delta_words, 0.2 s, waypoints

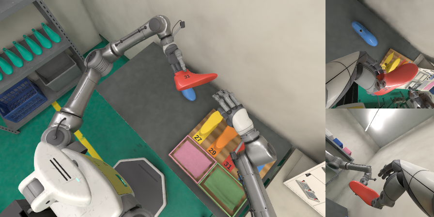R 175 640 296, -43 42 80, -26 -91 33, 73, tips 11 7 134, 25 96 135, 7 96 135, -12 96 131. L 53 682 488, 39 7 -92, -6 -99 -11, 20, tips 16 -32 134, 25 -68 135, 6 -69 135, -11 -67 131. Base. Camera 978, -7 91 40, 100 7 0

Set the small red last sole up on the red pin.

R left 6 up 4 away 7 tipaway 3 tipleft 2 open 1t500500500i500500500m500500500r500500500 L right 12 up 6 near 14 tipnear 8 ccw 2 tipright 3 close 15t500466486i497520492m500510497r500505499 B500500500
